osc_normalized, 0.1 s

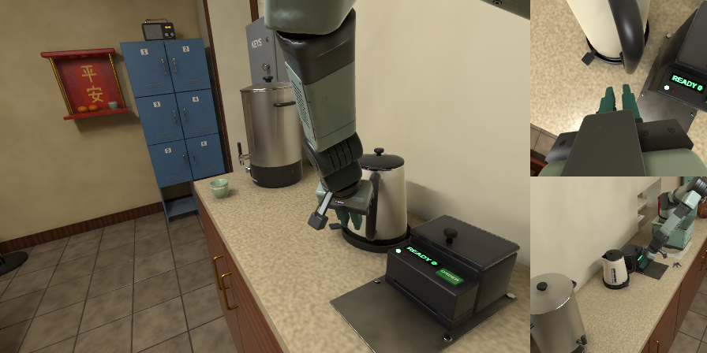R 457 -21 133, 26 -42 -87, -85 -53 0, 16. Camera 59 328 450, 87 -35 -36, -41 -91 -10

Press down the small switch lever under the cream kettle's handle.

[0.107, 0.012, -0.036, 0.025, 0.010, -0.107, 0.82]
